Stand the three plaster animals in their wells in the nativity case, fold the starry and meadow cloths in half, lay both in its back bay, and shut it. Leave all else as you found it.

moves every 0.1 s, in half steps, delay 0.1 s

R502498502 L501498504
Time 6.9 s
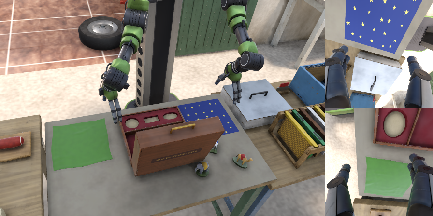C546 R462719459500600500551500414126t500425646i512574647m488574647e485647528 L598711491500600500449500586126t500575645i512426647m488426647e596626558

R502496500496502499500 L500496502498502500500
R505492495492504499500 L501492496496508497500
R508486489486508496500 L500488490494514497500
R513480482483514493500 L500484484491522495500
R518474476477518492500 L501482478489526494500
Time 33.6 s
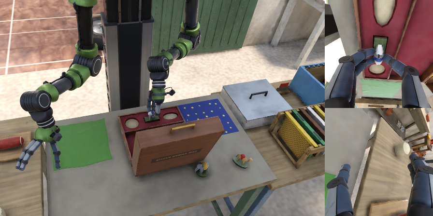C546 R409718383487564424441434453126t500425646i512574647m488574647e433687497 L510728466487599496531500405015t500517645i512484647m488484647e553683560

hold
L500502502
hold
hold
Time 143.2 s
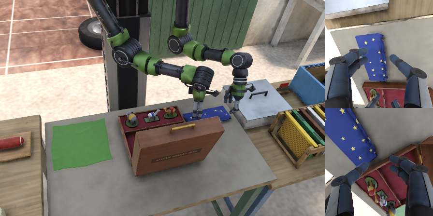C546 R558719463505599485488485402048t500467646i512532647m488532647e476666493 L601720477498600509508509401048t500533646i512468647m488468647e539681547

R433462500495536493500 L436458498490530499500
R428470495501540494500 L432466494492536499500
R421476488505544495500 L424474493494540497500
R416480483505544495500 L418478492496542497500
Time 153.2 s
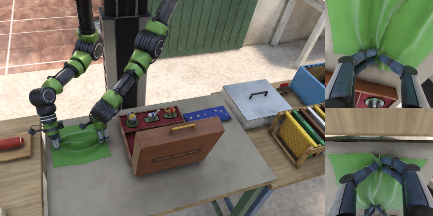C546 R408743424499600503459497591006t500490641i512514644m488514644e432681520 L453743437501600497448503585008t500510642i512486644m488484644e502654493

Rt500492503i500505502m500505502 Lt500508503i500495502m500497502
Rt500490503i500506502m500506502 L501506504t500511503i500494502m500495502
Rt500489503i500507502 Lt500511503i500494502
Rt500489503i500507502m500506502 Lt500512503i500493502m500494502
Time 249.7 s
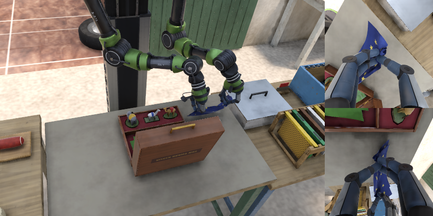C546 R562720468514597518458489590000t500497643i512505646m488506646e466673503 L600719481505600508583500444000t500503641i512492645m488492645e532681555

hold
hold
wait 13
R498490500 L498492500
R498482500 L500486498
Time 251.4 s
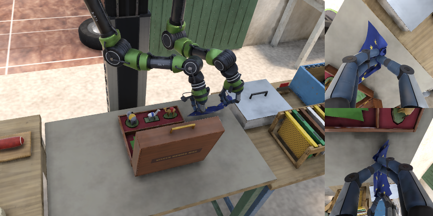C546 R562720468514597518458489590000t500497643i512505646m488506646e466673503 L600719481505600508583500444000t500503641i512492645m488492645e532681555

R498470498498500498500 L499476496
R497464495 L497470493498502500500
R497460491498500500500 L495466491
R498460490498500500500 L496466485500502500500
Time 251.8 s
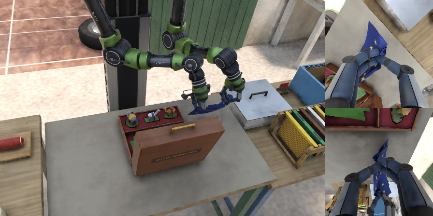C546 R562715467515597517458490590000t500497643i512505646m488506646e466673503 L600715480505600507583500444000t500503641i512492645m488492645e533681554

R496464485 L494466483500504500500
R493468481498500500500 L493468479500506500500
R484472475498502500500 L484472475500508502500
R476474470 L475472468500510502500
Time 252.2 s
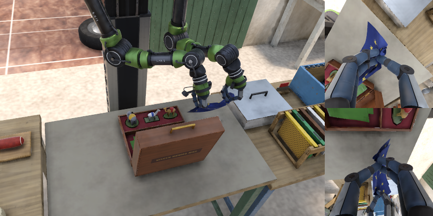C546 R562709464515598516458491590000t500497643i512505646m488506646e467672502 L599710477505600507581500442000t500503641i512492645m488492645e535681551

R467476465498502500500 L465476462500510502500
R462478460 L458480459500512502500
R456482459498502500500 L454484459499512504500
R453488463 L451486460499512504500
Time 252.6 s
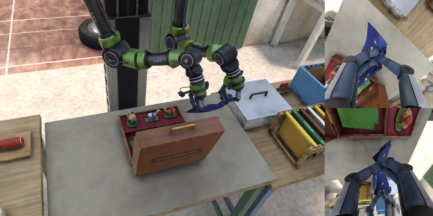C546 R556705458515598515459492591000t500497643i512505646m488506646e466673500 L594706470504600507577501436000t500503641i512492645m488492645e537681548

R450492466 L451490464499512504500
R450492466500502502500 L450492468501516504500
R448494466 L448494470501518504500
R446498468500502502500 L446492470499518504500
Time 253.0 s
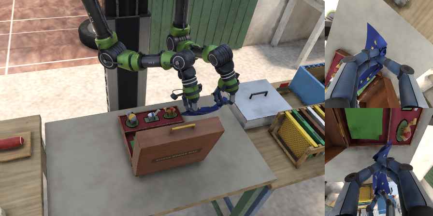C546 R548704451515598515460492591000t500497643i512505646m488506646e461674499 L585705464503600507572503430000t500503641i512492645m488492645e538681545

R442498469499502504500 L444494467499518506500
R440498469 L442494467499518506500
R436498468497502504500 L440496467499518506500
R434500470 L438496468499518506500
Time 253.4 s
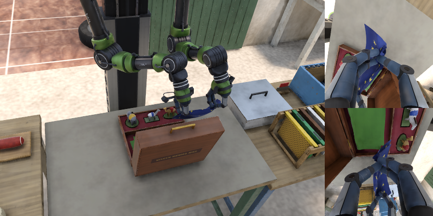C546 R539703445513598515462492592000t500497643i512505646m488506646e457676499 L576704458500600507563505423000t500503641i512492645m488492645e538681543

R435498472500502502500 L438498470499518504500
R435500474500502502500 L439498473499518504500
R441498477500502502500 L439500477499516504500
R442502481500502502500 L440502481499514504500
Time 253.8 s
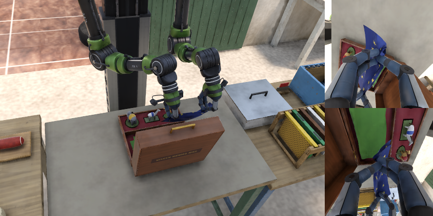C546 R528703440513598514463492592000t500497643i512505646m488506646e452677499 L565704453499600507554506416000t500503641i512492645m488492645e538681541

R444502483500502502500 L442504483501512504500
R444502485500502502500 L446502486502512502500
R446502486500502502500 L447502486500510502500
R446502484 L447502486500510502500
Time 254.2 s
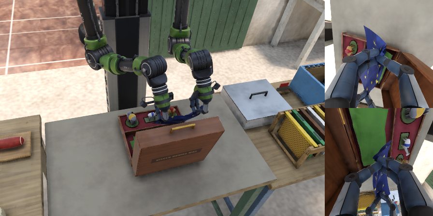C546 R518704437512598514464491593000t500497643i512505646m488506646e447679501 L556704449498600508548508413000t500503641i512492645m488492645e537681540

R447504486500502502500 L446504486500510502500
R447506488500502502500 L446506486500510502500
R447508488500502502500 L445506488500510502500
R447508490500502502500 L445508488500510502500
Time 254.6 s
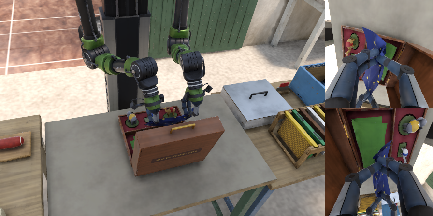C546 R509705434511598513465491593000t500497643i512505646m488506646e443679503 L546705447497600508542508410000t500503641i512492645m488492645e536680539

R451508493500502502500 L449508490502508500500
R456506495 L456508493502508500500
R464506499 L466506497500506500500
R472506498 L474504498500506502500
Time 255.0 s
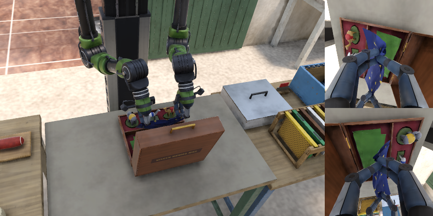C546 R501706432511599513466491594000t500497643i512505646m488506646e439680505 L538707445498600509538509408000t500503641i512492645m488492645e535680537

hold
L494500501
R498500502500502500500 L498500502
hold
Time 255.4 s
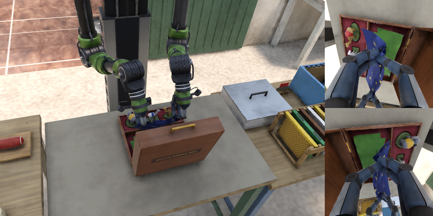C546 R498707432510599513466491594000t500497643i512505646m488506646e438680506 L536708444497600509536509407000t500503641i512492645m488492645e535680537

hold
R500498502
hold
hold
L502498502
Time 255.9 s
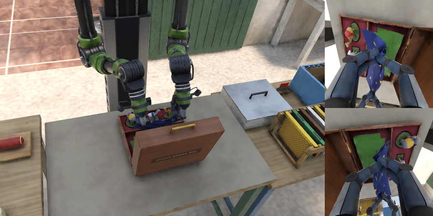C546 R498707432511599513467491594000t500497643i512505646m488506646e438680506 L535708444497600509536509407000t500503641i512492645m488492645e535680537

hold
hold
hold
hold
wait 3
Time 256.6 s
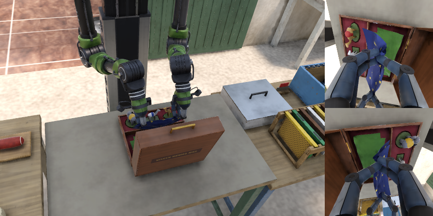C546 R498707432511599513467491594000t500497643i512505646m488506646e438680506 L536708445497600509536509407000t500503641i512492645m488492645e535680537

hold
hold
hold
hold
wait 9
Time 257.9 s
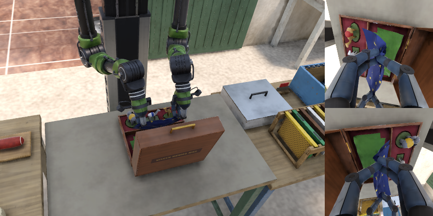C546 R498707432511599513467491594000t500497643i512505646m488506646e438680506 L536708445497600509536509407000t500503641i512492645m488492645e535680537

hold
hold
hold
hold
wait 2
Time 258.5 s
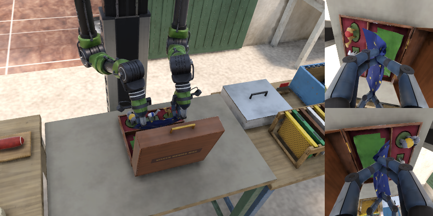C546 R498707432511599513467491594000t500497643i512505646m488506646e438680506 L536708445497600509536509407000t500503641i512492645m488492645e535680537

hold
hold
hold
hold
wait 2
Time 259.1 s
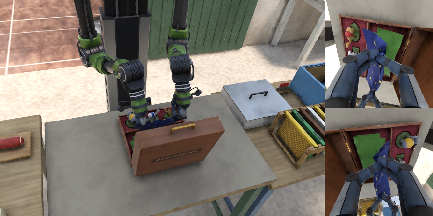C546 R498707432511599513467491594000t500497643i512505646m488506646e438680506 L536708445497600509536509407000t500503641i512492645m488492645e535680537

hold
hold
hold
hold
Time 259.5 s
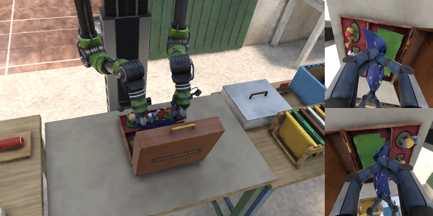C546 R498707432511599513467491594000t500497643i512505646m488506646e438680506 L536708445497600509536509407000t500503641i512492645m488492645e535680537

hold
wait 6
R498506500 L500506502
R498514500 L500514502
R496526499 L497522504
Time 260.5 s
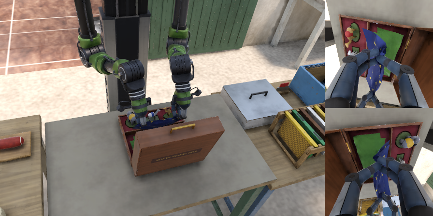C546 R498707432511599513467491594000t500497643i512505646m488506646e438680506 L536708444497600509536509407000t500503641i512492645m488492645e535680537

R498534500 L495530503
R498542500 L495538503
R500544498 L496542501
R498544498498500500500 L498544500
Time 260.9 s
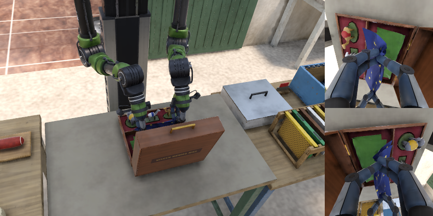C546 R498712432510599514467491594000t500497643i512505646m488506646e437681507 L535712445497600509536509407000t500503641i512492645m488492645e535680539

R498540498 L498542498
R501536494 L501538496
R503532490500498500500 L501534494
R506526485 L504530488
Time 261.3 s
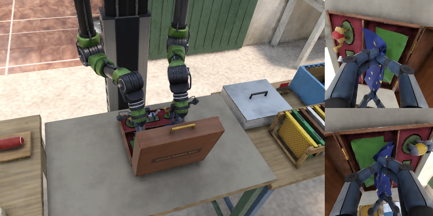C546 R497720431510599513467491594000t500497643i512505646m488506646e436681509 L535720444497600509536509407000t500503641i512492645m488492645e535681540

R507524481502498500500 L507526481500500500500
R508522477 L507526479502500500500
R508522473502498500500 L508524477
R508524477 L509526479502500500500
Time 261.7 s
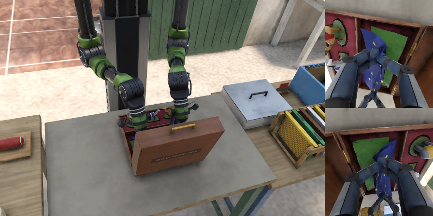C546 R499725427510598514466490593000t500497643i512505646m488506646e438680506 L536726441497600509536510407000t500503641i512492645m488492645e535680538

R507524479500498500500 L509524481
R505526482500498500500 L509524483502500500500
R503526482502496500500 L506524485
R503524482 L504522484
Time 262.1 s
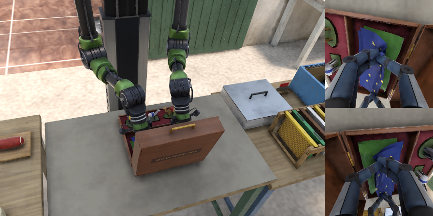C546 R500730423510598515465489593000t500497643i512505646m488506646e440680502 L538730437497599511536511407000t500503641i512492645m488492645e535680534

R505524482 L504522486
R504522486 L503520490
R503520490 L503516492
R503514492 L503512494
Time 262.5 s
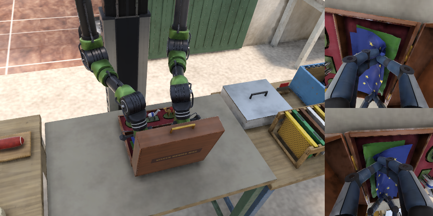C546 R501734420509598516463488592000t500497643i512505646m488506646e441679499 L538734435497599512536512407000t500503641i512492645m488492645e535679531

R503510494 L503508496
R502506498 L500504498
L500502500
R500500502
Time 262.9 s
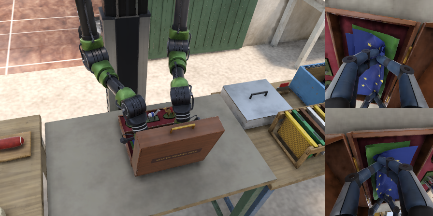C546 R501737419509598516463488592000t500497643i512505646m488506646e442679498 L539736434497599511536512407000t500503641i512492645m488492645e535679530

hold
hold
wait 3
L500498502502500500500
hold
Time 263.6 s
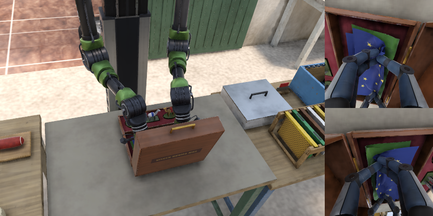C546 R501737419509598516463488592000t500497643i512505646m488506646e442679498 L539737434497599511536512407000t500503641i512492645m488492645e535679530

hold
hold
hold
hold
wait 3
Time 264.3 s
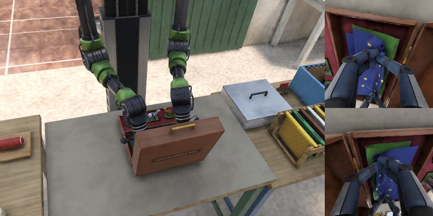C546 R501737419509598516463488592000t500497643i512505646m488506646e442679498 L539736434496599512536513407000t500503641i512492645m488492645e535679530

hold
hold
hold
hold
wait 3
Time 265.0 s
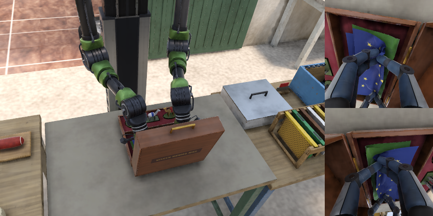C546 R501737419509598516463488592000t500497643i512505646m488506646e442679498 L539736434496599512536513407000t500503641i512492645m488492645e535679530

hold
hold
hold
hold
hold
Lt500487493
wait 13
Rt500503499i500495498m500494498 L500498498498500500500t500490495i500510495m500511495
R500498500498500500500t500498501i500500499m500499499 L499498496t500491496i500509496m500510496
R500498498496500499500t500490502i500507500m500506500 L501498494496500499500t500496499i500506498m500507498
R501496496494500499500t500491503i500506501 L501498492t500506502i500498500m500499500
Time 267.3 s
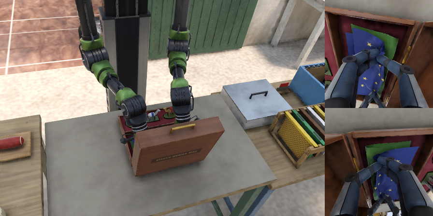C546 R501737418509598516463489592000t500496643i512506646m488506646e442679498 L539736433497599511536512407000t500503641i512492645m488492645e535679529

R501492496494500499500t500484502i500512501m500513500 L501496492496500499500t500515504i500490502m500491502
R503488496494500499500t500493501i500505501m500506501 L501494490496500499500t500513504i500493502m500493502
R503486496494500499500t500489500i500511500m500511500 L501492490494500499500t500517502i500486501m500486501
R503484494492502501500t500497500i500505500m500504500 L502490488494500497500t500505501i500496500m500495500
